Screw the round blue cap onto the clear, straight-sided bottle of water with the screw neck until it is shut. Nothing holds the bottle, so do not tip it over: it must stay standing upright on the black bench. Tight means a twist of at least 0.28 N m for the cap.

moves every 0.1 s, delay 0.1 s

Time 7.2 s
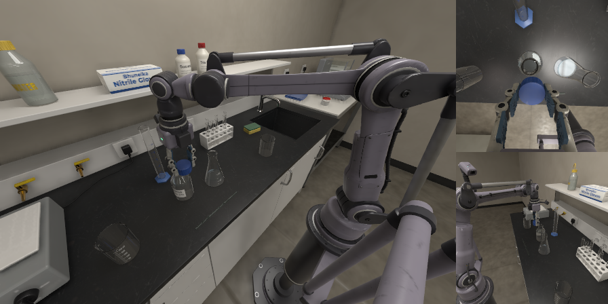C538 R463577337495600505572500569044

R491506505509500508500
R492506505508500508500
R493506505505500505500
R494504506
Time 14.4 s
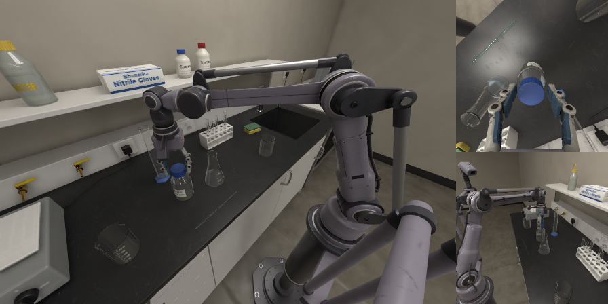C538 R455586342500600500402500478059

R500500500500452500500
R500500500500456499500
R500500500500473499500
R500500499500490500500
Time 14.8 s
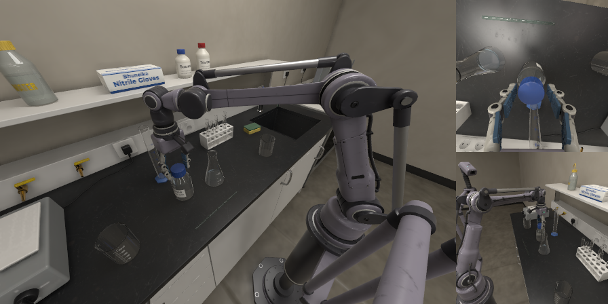C538 R455586342500600500440500420059

hold
R500500500500501500460
R500500500500501500460
R500500500500500500460
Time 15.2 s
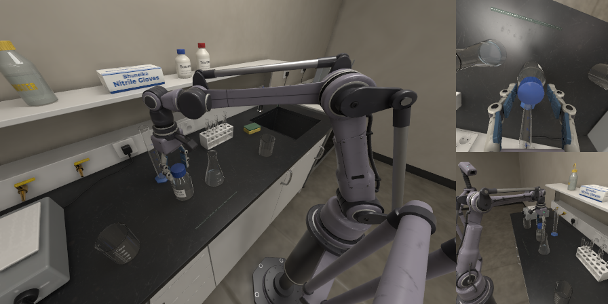C538 R455586342500600500448500415059

R500500500500500500460
R500501500500500500490
R500504500500500500490
R500508500500504500490
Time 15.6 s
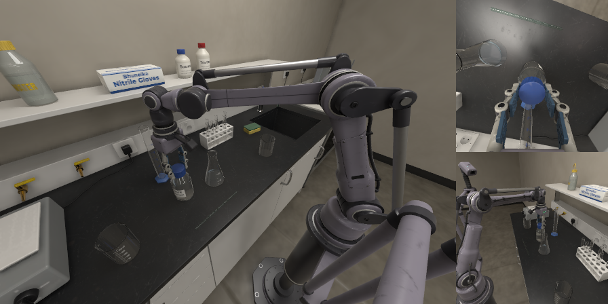C538 R455586342500600500447500415045

R500509500500522500500
R500509499500542500500
R499510499500551500500
R499510499500553500500
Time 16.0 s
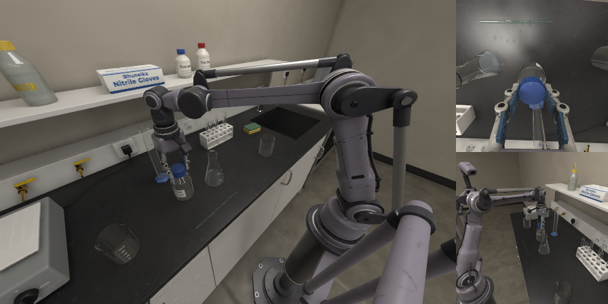C538 R456586342500600500429500429045

R499511499500553500500
R499512499500553500500
R499513499500553500500
R499513499500553500500
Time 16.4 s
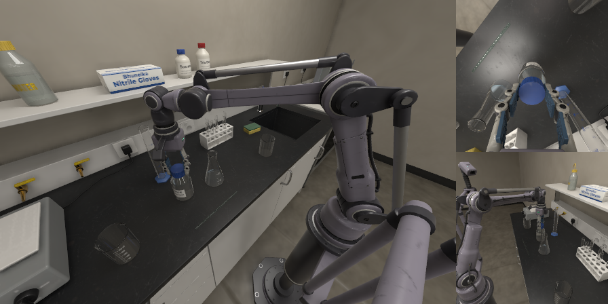C538 R456587342500600500400500501045

R499514499500553500500
R499514499500551500500
R499514499500539500500
R499513499500527500500
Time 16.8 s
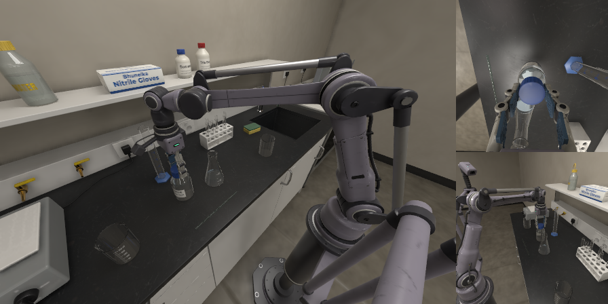C538 R456587342500600500437500577045

R498513499500518500500
R498512500500512500500
R498512500500507500500
hold
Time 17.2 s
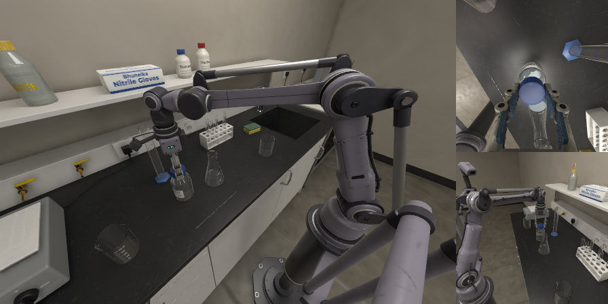C538 R456587342500600500460500592045

hold
R499506501
R499501501500502500527
R499500501
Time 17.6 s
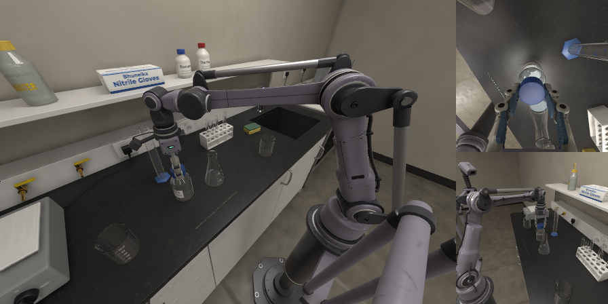C538 R456587342500600500462500593045

hold
hold
R500498500
R500490500
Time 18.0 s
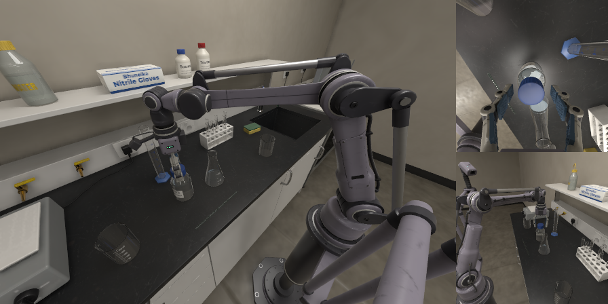C538 R456587342500600500463500593072

R502481499
R511472497
R519466495
R525466494
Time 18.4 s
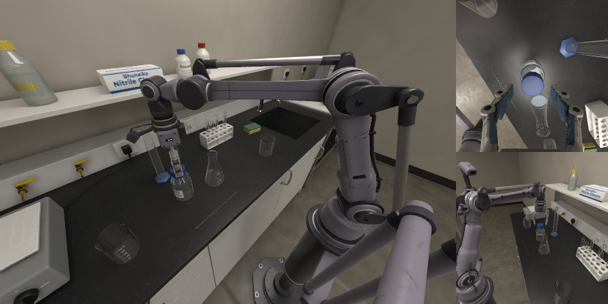C538 R457581342500600500464500593072

R528471493
R522479495
R515486497
R507493498
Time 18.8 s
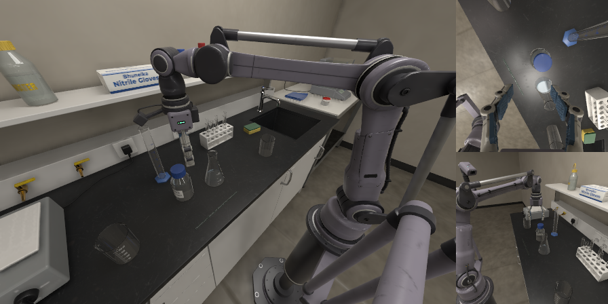C538 R467567339500600500464500593072

R502498499
hold
hold
hold
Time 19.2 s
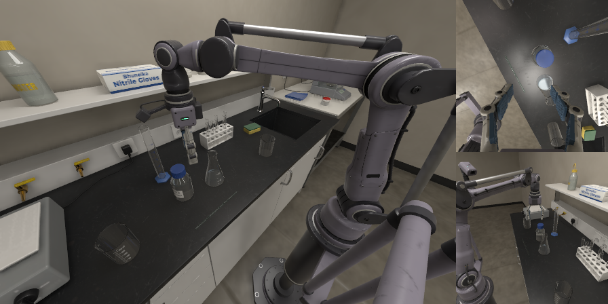C538 R470564338500600500464500593072

hold
hold
hold
hold
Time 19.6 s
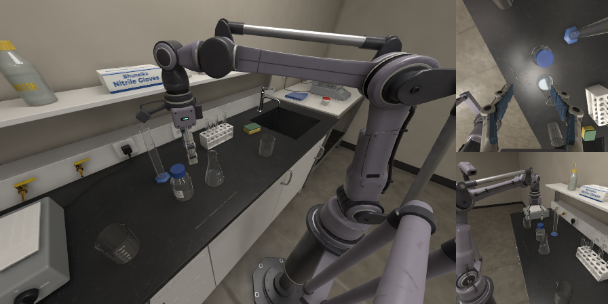C538 R470564338500600500464500593072

hold
hold
hold
hold
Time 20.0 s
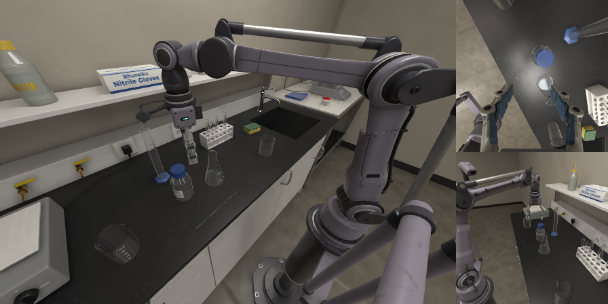C538 R470564338500600500464500593072

done
